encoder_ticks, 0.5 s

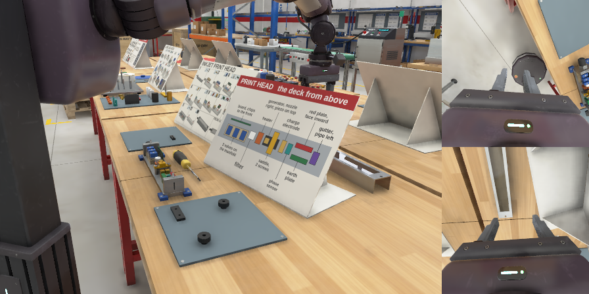R joints 122 63 -139 65 -77 21 49, 485 -563 1086, 0 0 -100, -63 77 0, 74. L joints 127 53 -131 121 -70 13 -28, 413 243 1086, 0 0 -100, 0 -100 0, 36. Torso joints 854. Base. Camera -598 -574 1329, 90 26 -34, 27 -96 0
3435,2767,463,2792,1173,2287,2608,74,3491,2652,555,3423,1252,2193,1734,36,854,0,0,2048

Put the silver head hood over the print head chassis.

3221,2872,604,2644,1226,2252,2415,74,3489,2652,553,3422,1254,2191,1733,36,855,0,0,2048
